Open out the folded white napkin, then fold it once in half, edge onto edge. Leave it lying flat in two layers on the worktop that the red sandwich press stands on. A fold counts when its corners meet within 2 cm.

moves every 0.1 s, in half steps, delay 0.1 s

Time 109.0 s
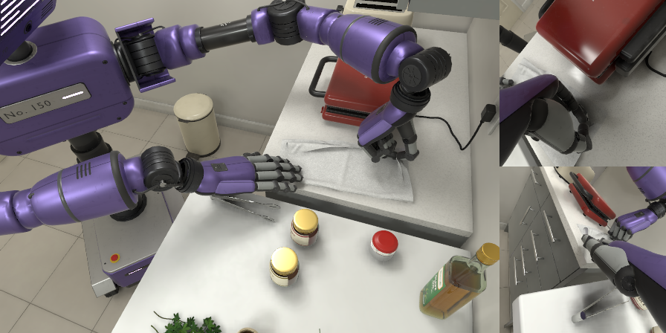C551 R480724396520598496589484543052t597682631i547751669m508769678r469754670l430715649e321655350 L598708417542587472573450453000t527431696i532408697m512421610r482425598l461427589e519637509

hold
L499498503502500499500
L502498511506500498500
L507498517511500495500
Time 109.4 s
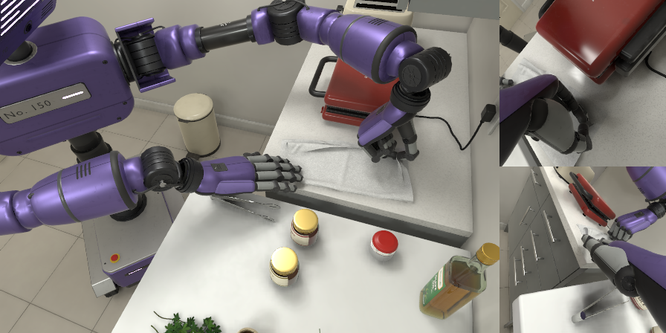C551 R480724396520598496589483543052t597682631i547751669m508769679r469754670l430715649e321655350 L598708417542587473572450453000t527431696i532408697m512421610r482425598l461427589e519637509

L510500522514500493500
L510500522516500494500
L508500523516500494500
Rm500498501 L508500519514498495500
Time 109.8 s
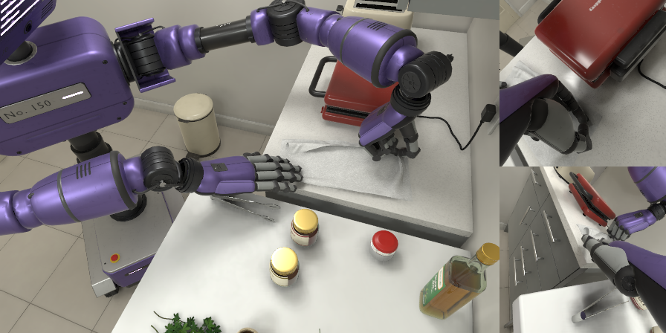C551 R480724396520598496589483543052t597682631i547751669m508769679r469754670l430715649e321655350 L601708422545587481570452448000t527431696i532408697m512421610r482425598l461427589e518636506

L505498514509498496500
hold
hold
hold
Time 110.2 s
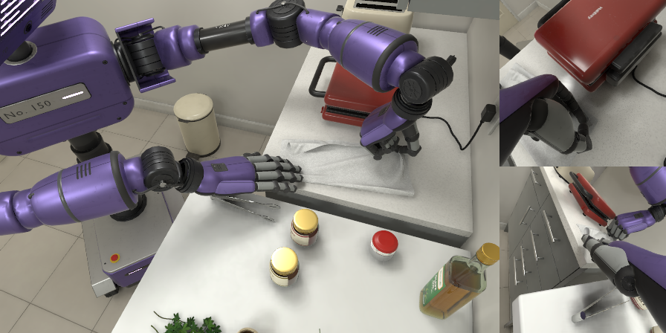C551 R480725396520598496589484543052t597682631i547751669m507768678r469754670l430715649e321655350 L602709424547587487570454445000t527431696i532408697m512421610r482425598l461427589e518635503

hold
hold
hold
hold
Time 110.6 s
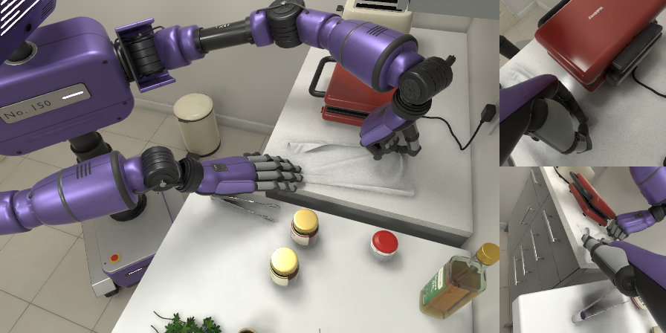C551 R480724396520598496589484543052t597682631i547751669m507768678r469754670l430715649e321655350 L603709424547587487570454445000t527431696i532408697m512421610r482425598l461427589e518635503

Rm501499502
hold
hold
hold
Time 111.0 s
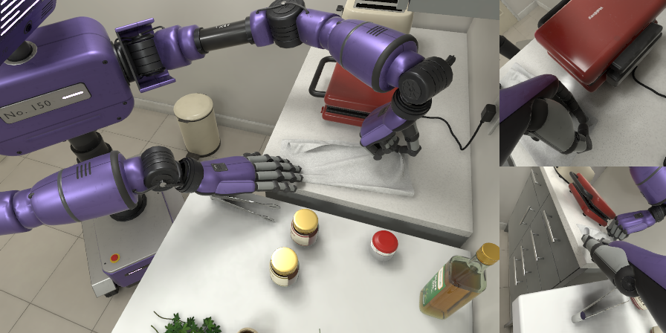C551 R480724396520598496589484543052t597682631i547751669m508769678r469754670l430715649e321655350 L603709424547587487570454445000t527431696i532408697m512421610r482425598l461427589e518635503

hold
hold
hold
hold
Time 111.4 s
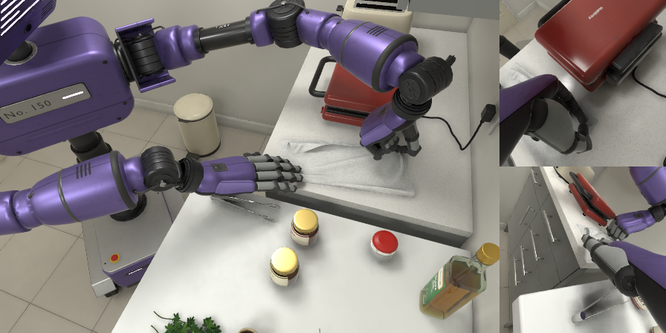C551 R480724396520598496589484543052t597682631i547751669m508768678r469754670l430715649e321655350 L603709424547587487570454445000t527431696i532408697m512421610r482425598l461427589e518635503

hold
hold
hold
hold
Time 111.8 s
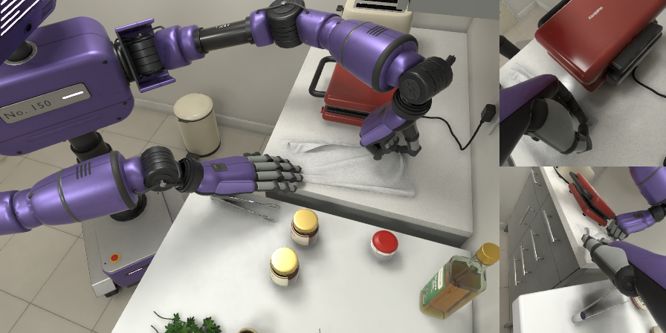C551 R480724396520598496589484543052t597682631i547751669m508769678r469754670l430715649e321655350 L603709424547587487570454445000t527431696i532408697m512421610r482425598l461427589e518635503

hold
Rm500498502
hold
Lt504490496i502509496m500500501r500500501l501500501
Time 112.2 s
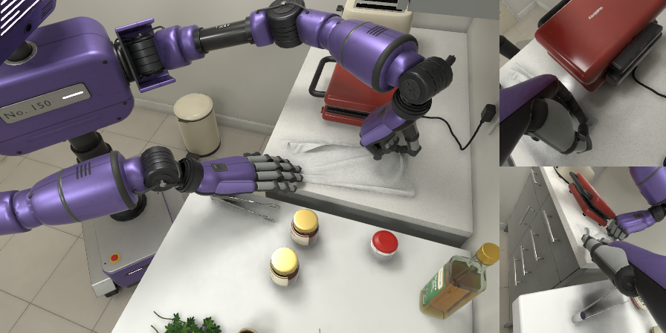C551 R480724396520598496589483543052t597682631i547751669m508768678r469754670l430715649e321655350 L603709424547587487570454445000t527431696i532408697m512421610r482425598l461427589e518635503

Rm500499502 L497496502t503499498i500499498m500502507r500500505l502502506
Lt502510499i498487500m500505511r500506509l502504512
L498494504t502515501i497482501m499502517r500504514l501503508
L499494503t501515501i498484502
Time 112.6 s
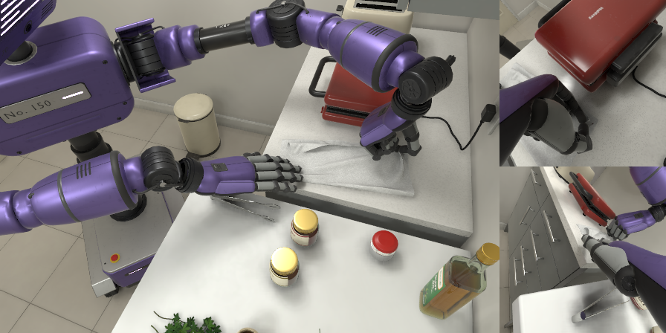C551 R480724396520598496589483543052t597682631i547751669m508769679r469754670l430715649e321655350 L602708424547587487570454445000t529436695i531401697m512425619r483429605l463430597e518635503

L499494503t500507500i498489501m499498506r500500507l500500503
L497496502i499493500m500499503r500500504
L497496502
L497492502r500500501l501500503
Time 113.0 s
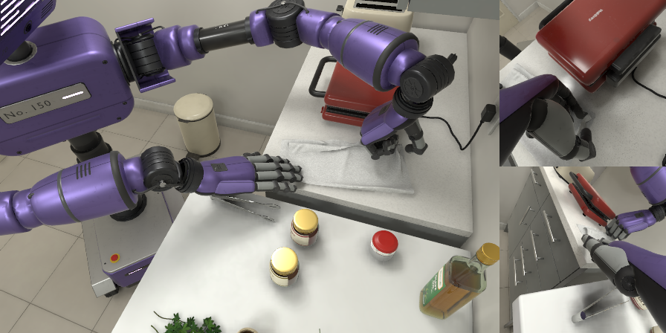C551 R480724396520598496589483543052t597682631i547751669m507769679r469754670l430715649e321655350 L602707424547588487570455445014t529446695i530389697m511424628r483430615l462431601e518635503

L499490503
L498486501i500501500l501501502
Rm501498501 L495478496i500503500e491490451
L491468487i500504500
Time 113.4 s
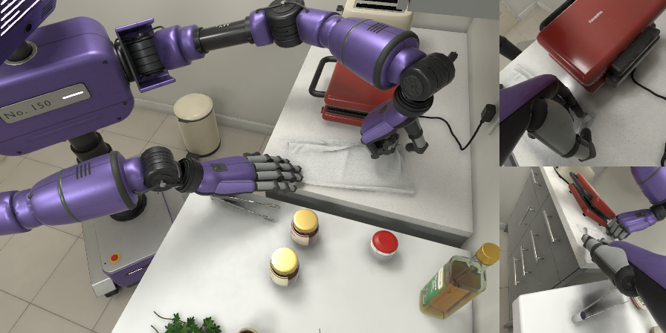C551 R480724396520598496589483543052t597682631i547751669m507769679r469754670l430715649e321655350 L603706424547587487570454445015t529446695i529386698m511424630r483430616l463431604e518634503

L488458479
L488462479
L493480490i500501500
L497496499
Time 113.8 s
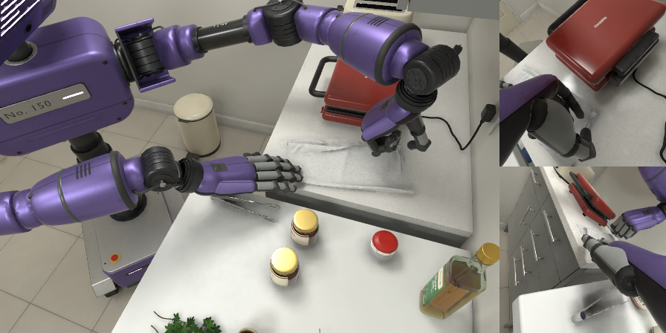C551 R480724396520598496589483543052t597682631i547751669m508768678r469754670l430715649e321655350 L601698420546588486570454445014t529446695i530389698m511424630r483430616l463432604e516631498

hold
Rm500499502
Lt500502501i500499500
L483496504498492504500
